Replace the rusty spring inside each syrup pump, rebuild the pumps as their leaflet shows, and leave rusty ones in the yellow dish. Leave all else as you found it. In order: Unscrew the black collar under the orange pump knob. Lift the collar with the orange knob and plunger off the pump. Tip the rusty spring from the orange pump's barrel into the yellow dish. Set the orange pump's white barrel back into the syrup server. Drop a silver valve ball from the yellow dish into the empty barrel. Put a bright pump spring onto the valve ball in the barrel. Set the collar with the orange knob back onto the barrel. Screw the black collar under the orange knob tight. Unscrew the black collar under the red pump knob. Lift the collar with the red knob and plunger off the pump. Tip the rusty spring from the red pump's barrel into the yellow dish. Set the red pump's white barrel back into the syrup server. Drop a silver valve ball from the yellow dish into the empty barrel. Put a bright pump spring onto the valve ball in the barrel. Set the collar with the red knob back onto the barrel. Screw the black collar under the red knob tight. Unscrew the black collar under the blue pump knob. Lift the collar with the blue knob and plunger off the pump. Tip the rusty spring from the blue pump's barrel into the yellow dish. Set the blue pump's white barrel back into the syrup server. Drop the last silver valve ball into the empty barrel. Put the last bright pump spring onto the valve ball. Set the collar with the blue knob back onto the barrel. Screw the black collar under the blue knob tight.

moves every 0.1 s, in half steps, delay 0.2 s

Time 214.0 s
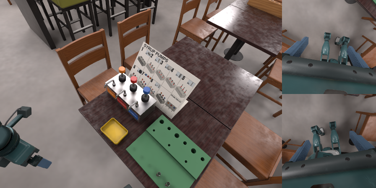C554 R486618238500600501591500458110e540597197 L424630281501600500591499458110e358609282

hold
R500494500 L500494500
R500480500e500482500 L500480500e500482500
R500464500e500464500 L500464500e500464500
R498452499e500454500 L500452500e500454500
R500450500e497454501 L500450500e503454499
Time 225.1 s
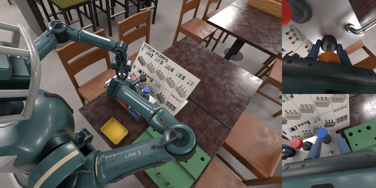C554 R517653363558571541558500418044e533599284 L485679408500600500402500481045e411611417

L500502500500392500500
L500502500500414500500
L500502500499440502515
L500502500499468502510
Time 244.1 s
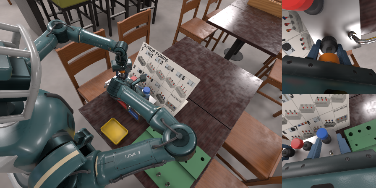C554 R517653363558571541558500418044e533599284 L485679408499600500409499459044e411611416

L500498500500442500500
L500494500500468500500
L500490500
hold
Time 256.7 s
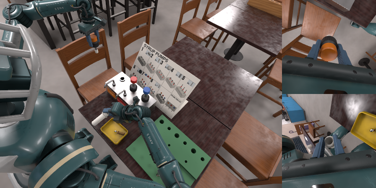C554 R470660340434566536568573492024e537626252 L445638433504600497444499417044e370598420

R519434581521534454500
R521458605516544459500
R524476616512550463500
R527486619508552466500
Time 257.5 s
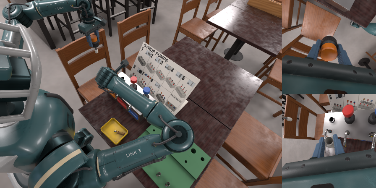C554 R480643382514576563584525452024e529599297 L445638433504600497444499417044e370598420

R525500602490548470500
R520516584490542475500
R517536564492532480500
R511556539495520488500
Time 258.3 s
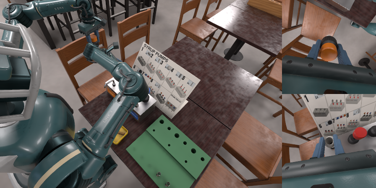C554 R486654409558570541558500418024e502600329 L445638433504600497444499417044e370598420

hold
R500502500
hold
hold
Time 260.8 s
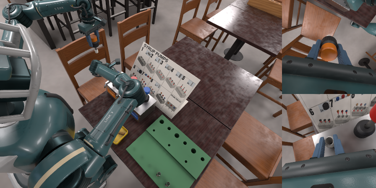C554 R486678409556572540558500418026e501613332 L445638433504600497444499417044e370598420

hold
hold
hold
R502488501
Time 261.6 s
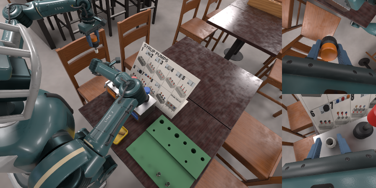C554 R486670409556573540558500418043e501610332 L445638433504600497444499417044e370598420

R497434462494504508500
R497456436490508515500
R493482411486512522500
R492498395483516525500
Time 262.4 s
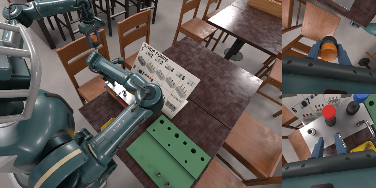C554 R484659378539590520546500411030e518601315 L445638433504600497444499417044e370598420

R492508379485516530500
R490514383486516531500
R490524387486516531500
R489544398487516529500
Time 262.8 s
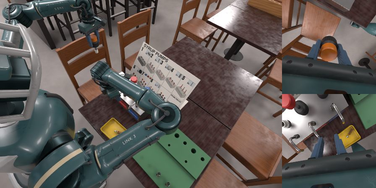C554 R483661350517598507534501406030e530605299 L445638433504600497444499417044e370598420

R490566414490514524500
R491586442494508517500e522552448
R495594466497504510500
R497588483497502505500
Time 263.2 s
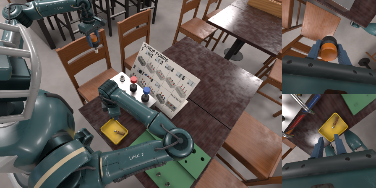C554 R481673335503600501527500404030e536615284 L445638433504600497444499417044e370598420

R500576491
R502552496
R501532498
hold
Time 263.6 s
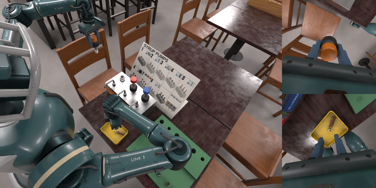C554 R481689332500600499526499404030e537624282 L445638433504600497444499417044e370598420

hold
hold
R499506502500506500500
R497516501500512500500
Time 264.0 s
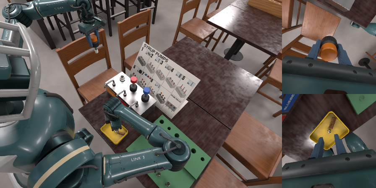C554 R481691332501600500526500403030e537625282 L445638433504600497444499417044e370598420

R494530499500520500500
R491542500500528500500
R493552501500524500500
R496556500500514500500
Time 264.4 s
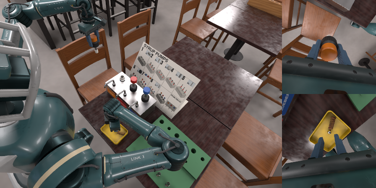C554 R480698332500600499510499400030e536629284 L445638433504600497444499417044e370598420

R498550499
R500540500
R500528500
R500518500501500498478e500504504
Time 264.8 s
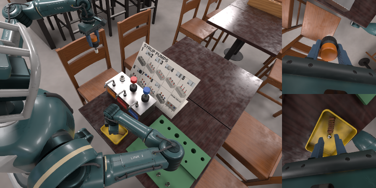C554 R479707332500600499506499400030e535636284 L445638433504600497444499417044e370598420

R498510499
R499504502
hold
hold
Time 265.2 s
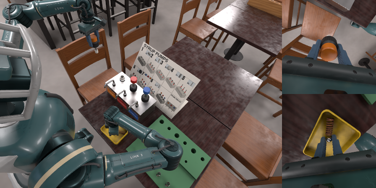C554 R479710332501600500506499400015e535636285 L445638433504600497444499417044e370598420

hold
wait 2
R500488500
R500470500
R500444500
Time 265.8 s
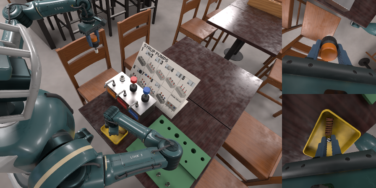C554 R479709332501600500506499400014e535636285 L445638433504600497444499417044e370598420

R500420500
R499402502
R501390503
R504384502e504430496 Le500500500
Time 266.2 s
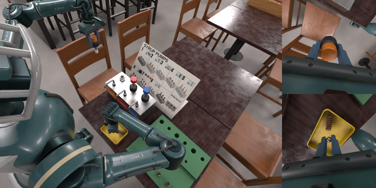C554 R479696332501600500506500400014e536628284 L445638433504600497444499417044e370598420

R503384504e503430495
R501388521499496502500e492436512
R502398541499492502500
R502422571500488500500
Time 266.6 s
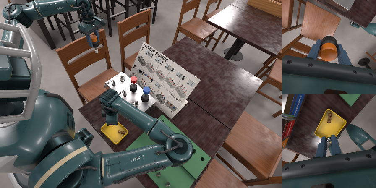C554 R480672333501600500506500400014e536614284 L445638433504600497444499417044e370598420

R506448595500484500500
R507474611500480500500 L500500500
R508490616500480500500
R508498621501480498500
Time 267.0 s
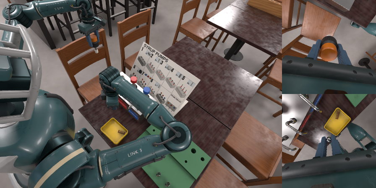C554 R481656353500600499518499402014e531608297 L445638433504600497444499417044e370598420

R510502622503480499500
R509504619503478499500
R509506619503478499500
R509504619503480499500
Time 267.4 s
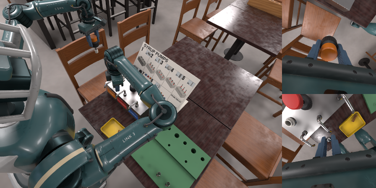C554 R482656378500600499533499406014e521609314 L445638433504600497444499417044e370598420

R509506615503480499500
R509512601501482498500
R509522583501486498500
R506546555503490499500
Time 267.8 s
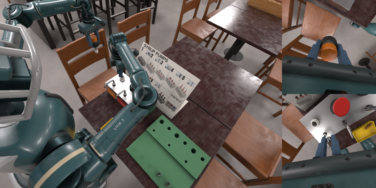C554 R483657399500600499545499411014e505610329 L445638433504600497444499417044e370598420

R504568527
R504572509
R503560504501500498500
R502542501
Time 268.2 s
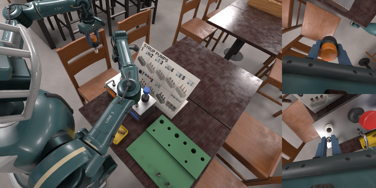C554 R484669409500600500550500414014e498616334 L445638433504600497444499417044e370598420

R500528500
R500514500
hold
R500500500
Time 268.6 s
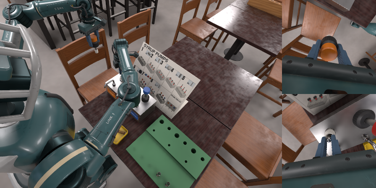C554 R484676409501600500550500414014e498620334 L445638433504600497444499417044e370598420

hold
R501500498500500500515
R500500500500500500510
hold
hold
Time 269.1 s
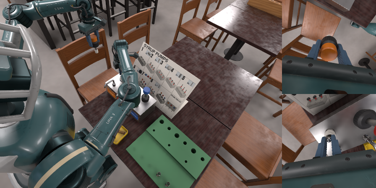C554 R484676409501600500550500414020e498620334 L445638433504600497444499417044e370598420

R500498500500500500516
R500486500
R501470498
R502446496
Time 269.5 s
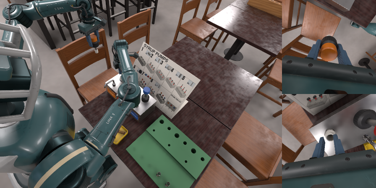C554 R484675409501600500550500414034e498619334 L445638433504600497444499417044e370598420

R507426490
R515426470
R522440444
R534468414
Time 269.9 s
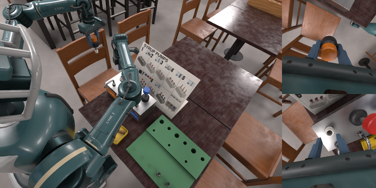C554 R485663407501600500550500414040e501612332 L445638433504600497444499417044e370598420

R543490392
R548508379
R551514373
R552516374e574508385
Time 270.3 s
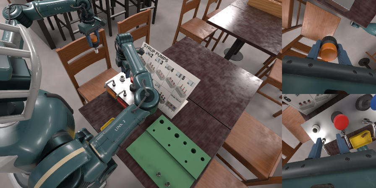C554 R493657388501600501550500414040e521610314 L445638433504600497444499417044e370598420

R552516374e561506380
R548518374e549510377
R546520373e537514373
R548516374
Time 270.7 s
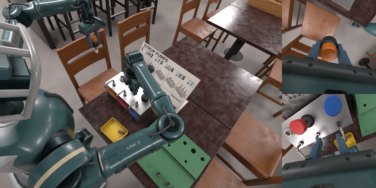C554 R504660362501600501550500414040e535612289 L445638433504600497444499417044e370598420

R552516374
R552514374
R549514372
R546514373
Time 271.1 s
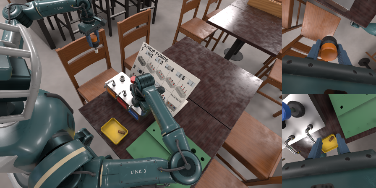C554 R515663336501600501550500414040e538615260 L445638433504600497444499417044e370598420

R545516375
R547516376
R547518376
R545526379
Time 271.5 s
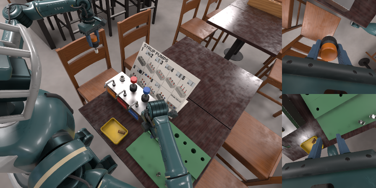C554 R526666306501600501550500414040e530619230 L445638433504600497444499417044e370598420

R542540387
R533564409
R524582434
R515586461e479506480 Le500500500
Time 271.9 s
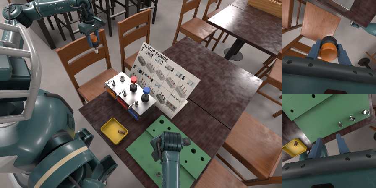C554 R534673284501600501550500414040e514620209 L445638433504600497444499417044e370598420

R507576481
R503552495
R501534498
hold
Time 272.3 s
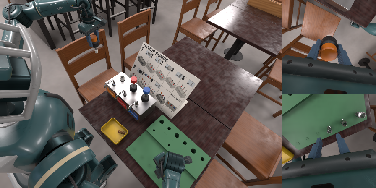C554 R537691277501600500550500414040e511621207 L445638433504600497444499417044e370598420

R500504500
hold
hold
R501514503
R501528503
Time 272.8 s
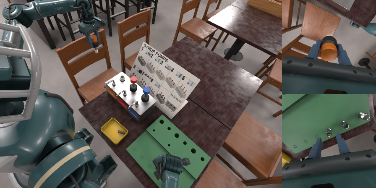C554 R537693277501600500550500414040e512621207 L445638433504600497444499417044e370598420

R500538500
R500538500
R499534502
R499524502500500500469
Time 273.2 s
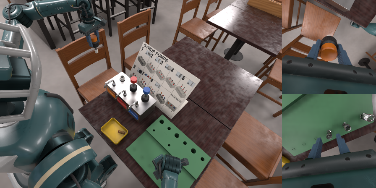C554 R537699277501600500550499414040e514621209 L445638433504600497444499417044e370598420

R500512500
R500504500
hold
hold
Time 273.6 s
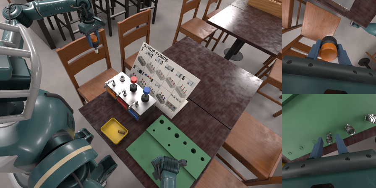C554 R537703277501600500550499414021e515621210 L445638433504600497444499417044e370598420

hold
hold
hold
R500488500
R500472500
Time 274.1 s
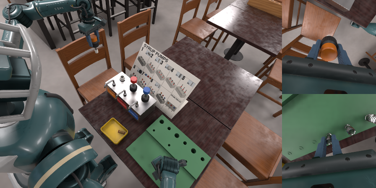C554 R537703277501600500550499414016e515621210 L445638433504600497444499417044e370598420

R502452501
R502434501
R500414500
R497396501
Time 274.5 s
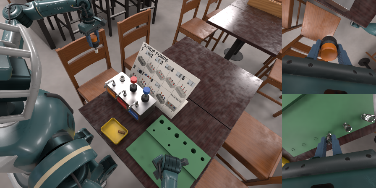C554 R537694278501600500550499414016e513621208 L445638433504600497444499417044e370598420

R495388506
R494388517
R485402544
R473422571
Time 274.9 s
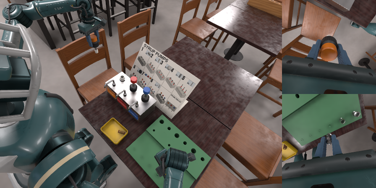C554 R536671279501600500550500414016e512620207 L445638433504600497444499417044e370598420

R464450598
R458470618e579482605 Le500500500
R455482625
R452484626
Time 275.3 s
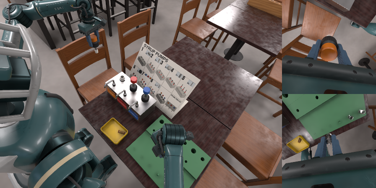C554 R528658302501600499550499414016e526618224 L445638433504600497444499417044e370598420

R449490622
R451490619
R453490620
R452490621e508476630
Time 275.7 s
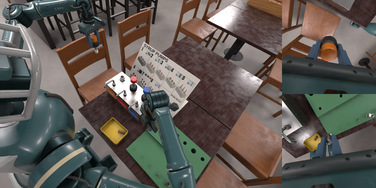C554 R517655327501600499550499414016e537614253 L445638433504600497444499417044e370598420

R452488621
R454486622
R455486621
R456484619
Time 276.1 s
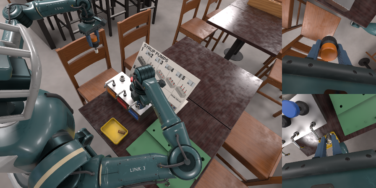C554 R508653350501600499550499414016e536609281 L445638433504600497444499417044e370598420

R455484621
R454486622
R453488620
R455488616
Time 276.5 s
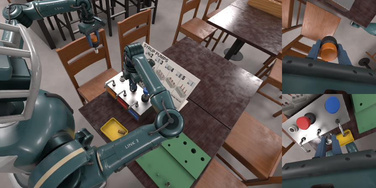C554 R497649379500600499550499413016e526607307 L445638433504600497444499417044e370598420

R458490613
R462496606
R470514586
R480536562
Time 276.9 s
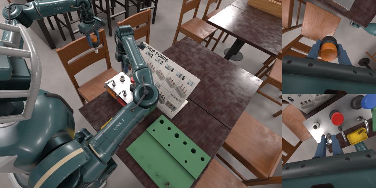C554 R487648401500600499550499414016e506605327 L445638433504600497444499417044e370598420

R491562536
R498580517
R504576506
R504560502
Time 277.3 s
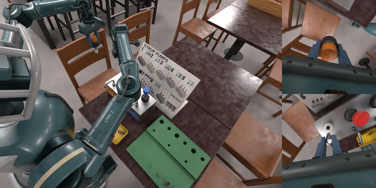C554 R485659408501600499550499414016e498611334 L445638433504600497444499417044e370598420

R503542499
R501528498
R501514498
hold
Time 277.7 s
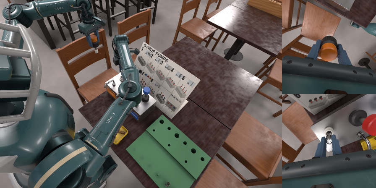C554 R485670408501600500550499414016e499616334 L445638433504600497444499417044e370598420

R500500500
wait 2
R500502500
R499504502
R499504502
R500504500
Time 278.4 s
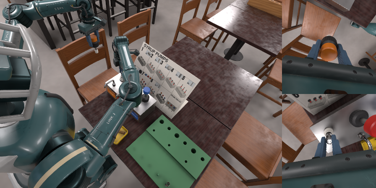C554 R485670408501600500550499414016e499617334 L445638433504600497444499417044e370598420

R498504499
R496502498
R496500498
R496500498
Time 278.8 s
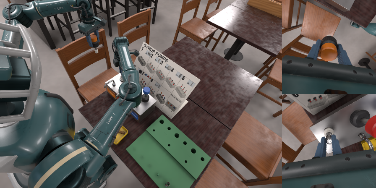C554 R484671408501600500550499414016e499617334 L445638433504600497444499417044e370598420

R498502499
R500504500
R502506501
R502506501
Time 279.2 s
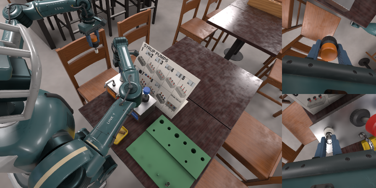C554 R484672408501600500550499414016e499617334 L445638433504600497444499417044e370598420

R502504501
hold
hold
hold
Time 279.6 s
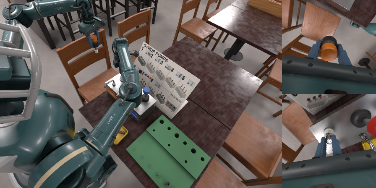C554 R485672408501600500550499414016e499618334 L445638433504600497444499417044e370598420

R500506500
R500512500
R500514500
R500510500500500500515
R500506500500500500510
